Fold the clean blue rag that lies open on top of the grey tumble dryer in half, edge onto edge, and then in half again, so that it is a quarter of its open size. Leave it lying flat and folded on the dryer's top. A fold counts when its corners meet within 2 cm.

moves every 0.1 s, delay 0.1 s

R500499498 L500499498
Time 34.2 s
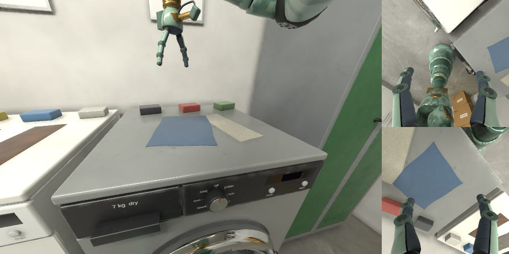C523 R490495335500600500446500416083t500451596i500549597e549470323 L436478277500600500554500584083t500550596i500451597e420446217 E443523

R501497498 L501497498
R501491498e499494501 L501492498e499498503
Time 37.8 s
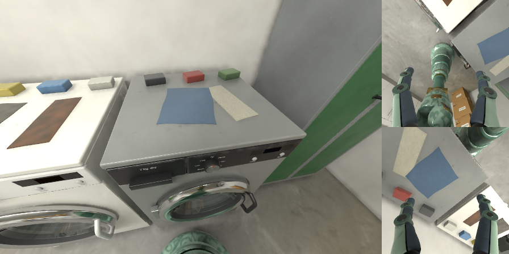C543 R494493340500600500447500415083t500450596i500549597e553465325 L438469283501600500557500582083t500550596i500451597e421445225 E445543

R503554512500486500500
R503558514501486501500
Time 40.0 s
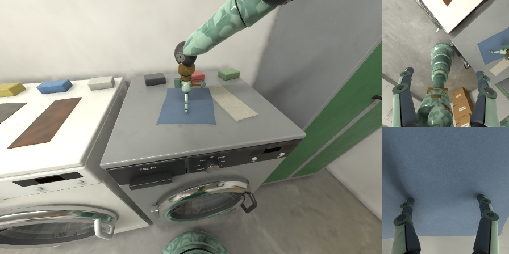C543 R497568356500600500501500400083t500450596i500549597e540487327 L438469283501600499557500582083t500550596i500451597e421445226 E445543

R503500470500495500500
R503500466500495500500
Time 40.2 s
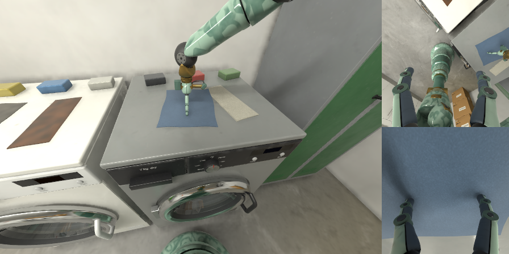C543 R499571346500600500504500400083t500450596i500549597e544489321 L440472278501600499557500582083t500550596i500451597e422448220 E445543

R503500465500495500500
R503501465500494500500
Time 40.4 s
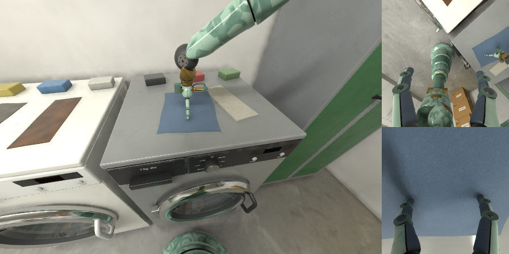C543 R498568346500600500506500400083t500450596i500549597e544485326 L438469283501600500557500582083t500550596i500451597e421445226 E445543

R504501465500494500500
R504500466500495500500
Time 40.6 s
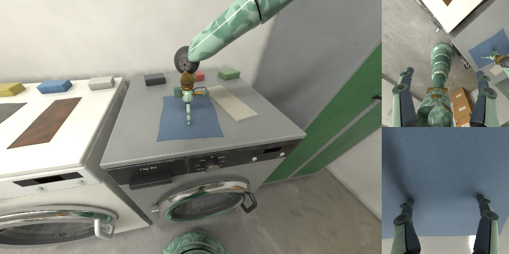C543 R499568337500600500512500401083t500450596i500549597e546484325 L438469283501600500557500582083t500550596i500451597e421445226 E445543

R503500469501496500500t500501501
R503501476500497499500
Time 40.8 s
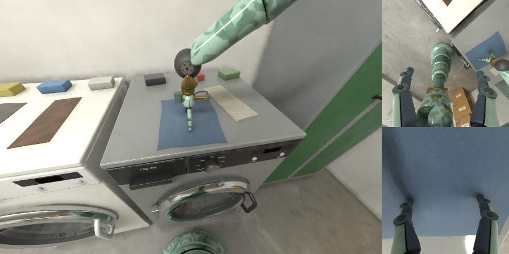C543 R499568332500600500514500401083t500450596i500549597e547484325 L438469283501600500557500582083t500550596i500451597e421445226 E445543

R502501483500497499500t500502501
R501501490
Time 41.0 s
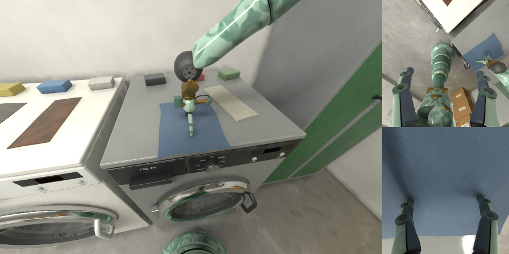C543 R499568327500600500517500401083t500449596i500548597e548484325 L438469283501600500557500582083t500550596i500451597e421445226 E445543

Ri500502500
hold
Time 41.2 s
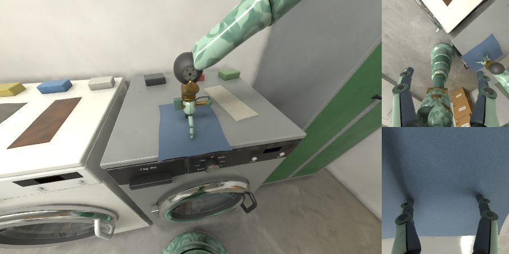C543 R499568326500600500518500402083t500449596i500548597e548484325 L438469283501600500557500582083t500550596i500451597e421445226 E445543

hold
R501489494503500501500t500502500
R503481486507500502500t500505500i500495499
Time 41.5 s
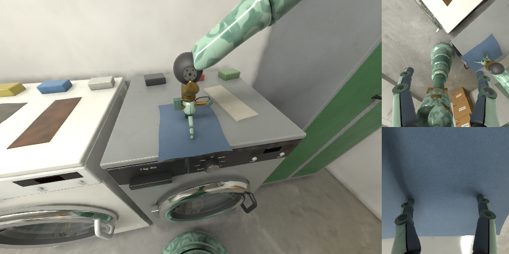C543 R500568325500600500518500402083t500451597i500549597e549484325 L438469283501600500557500582083t500550596i500451597e421445226 E445543

R507481470514501502500t500511500i500488500
R509487455519501503500t500510499i500489499
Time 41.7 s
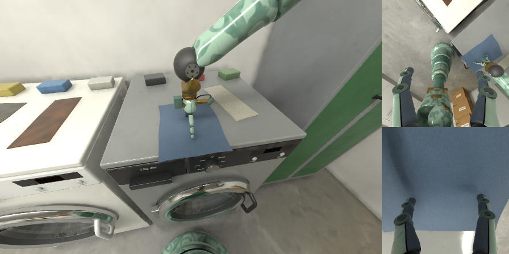C543 R502567317499600507519507402081t500454597i500546598e552485319 L440472278501600499557500582083t500550596i500451597e422448220 E445543

R509497449523502504500t500510501i500489502
R508507452524502505500t500526498i500462494
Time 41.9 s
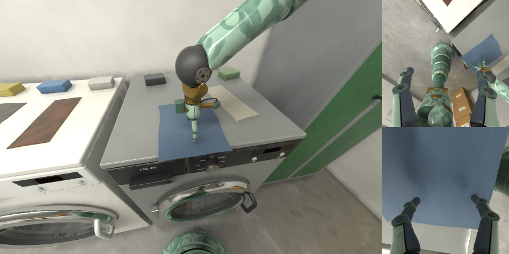C543 R504565306497598522518522404065t500462597i500538597e551489318 L440472278500600500557500582083t500550596i500451597e422448220 E445543

R504518470521502506500t500499500i500500499
R500525491517501505500t500494499i500508498
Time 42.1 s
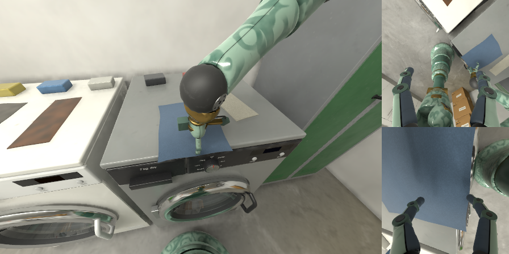C543 R504563304495594534516535408048t500469598i500529599e548491322 L438469283501600500557500582083t500550596i500451597e421445226 E445543

R498519507510500502500
R498508513504500500500t500500499i500501499
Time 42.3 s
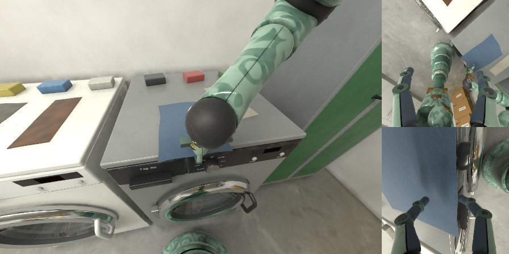C543 R504570303492587548513548414054t500466597i500531597e545500320 L438469283501600500557500582083t500550596i500451597e421445226 E445543

R499501509t500506500i500496500
R500498502t500507500
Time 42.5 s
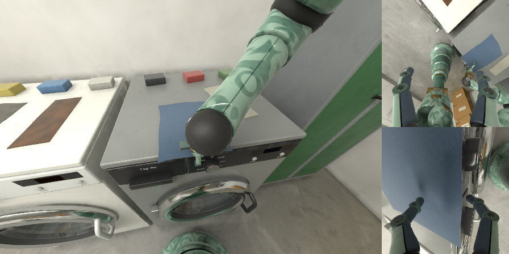C543 R503571305492587549514550414058t500465597i500534597e545499320 L438469283501600500557500582083t500550596i500451597e421445226 E445543

Rt500506500i500493500
Rt500519496i500473493
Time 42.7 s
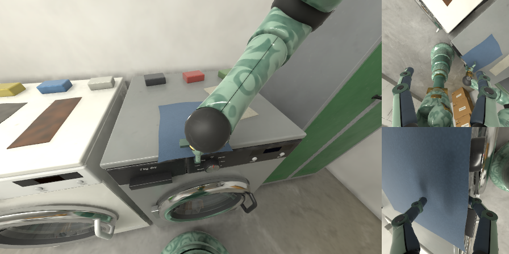C543 R503571306492587549514550414050t500469597i500530597e545499320 L438469283501600500557500582083t500550596i500451597e421445226 E445543

Rt500500499i500499500
Rt500496500i500506500
